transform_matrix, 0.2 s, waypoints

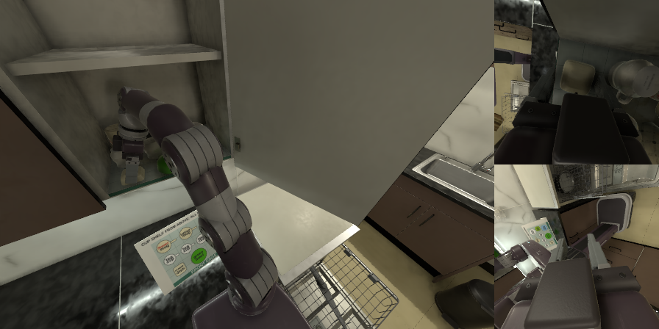R 288 -404 1207, 1 70 -71, -1 -71 -70, 42. L -144 597 1465, -41 0 -91, 2 100 -1, 78. Base. Head 60 40. Camera -18 74 1821, 38 66 -64, 87 -50 0
right matrix: 1.000 -0.006 0.015 0.288 -0.015 -0.713 0.701 -0.404 0.006 -0.701 -0.713 1.207; gripper: 0.042
left matrix: -0.912 0.017 -0.409 -0.144 0.021 1.000 -0.004 0.597 0.409 -0.012 -0.912 1.465; gripper: 0.078
base: 0.000 0.000 0.000
head: 1.047 0.698

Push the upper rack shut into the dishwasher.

right matrix: 1.000 -0.007 0.014 0.288 -0.015 -0.713 0.701 -0.404 0.005 -0.701 -0.713 1.207
left matrix: -0.913 0.017 -0.408 -0.125 0.020 1.000 -0.004 0.595 0.408 -0.011 -0.913 1.473
head: 1.046 0.698
